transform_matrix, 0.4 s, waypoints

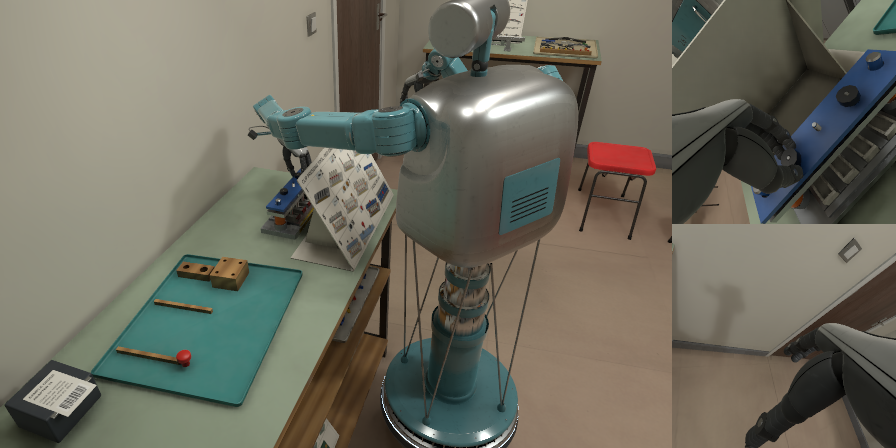R 516 -181 242, 0 0 -100, 100 0 0, 96, tips 15 -12 123, 21 106 124, 4 106 125. L 507 278 120, 0 -1 -100, 87 50 -1, 18, tips 15 -30 124, 24 -64 125, 6 -63 125. Base. Camera -795 865 898, 72 -40 -57, -50 -86 -3
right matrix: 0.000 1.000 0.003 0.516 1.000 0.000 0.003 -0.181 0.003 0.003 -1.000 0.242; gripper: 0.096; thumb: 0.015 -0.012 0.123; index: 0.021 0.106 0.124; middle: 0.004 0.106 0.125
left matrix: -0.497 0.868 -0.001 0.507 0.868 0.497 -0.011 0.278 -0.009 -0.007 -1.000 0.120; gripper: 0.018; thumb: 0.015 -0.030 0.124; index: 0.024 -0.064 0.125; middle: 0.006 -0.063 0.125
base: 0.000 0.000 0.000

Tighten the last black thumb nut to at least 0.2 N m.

right matrix: 0.000 1.000 0.003 0.515 1.000 0.000 0.003 -0.181 0.003 0.003 -1.000 0.242
left matrix: -0.779 0.627 -0.002 0.507 0.627 0.779 0.002 0.279 0.003 0.001 -1.000 0.120; gripper: 0.022; thumb: 0.015 -0.028 0.124; index: 0.024 -0.066 0.125; middle: 0.006 -0.065 0.125
